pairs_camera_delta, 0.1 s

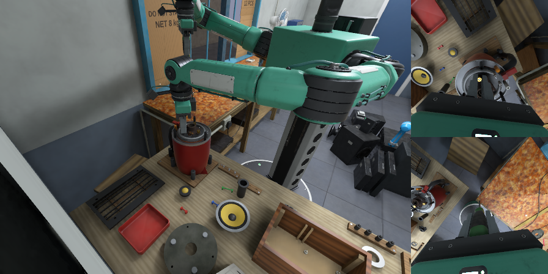R -85 -377 815, -3 79 61, -22 -60 77, 29. L -80 -31 670, -3 79 61, -18 -61 78, 9. Base. Camera 602, 4 -79 -61

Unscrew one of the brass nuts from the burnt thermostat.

R: position x=+0 y=+0 z=+0 grip=-29 | L: position x=+0 y=+1 z=+0 rotation rx=+0.5 ry=-21.2 rz=-15.9 grip=-9 | base forward=+0 left=+0 turn_left=+0.0
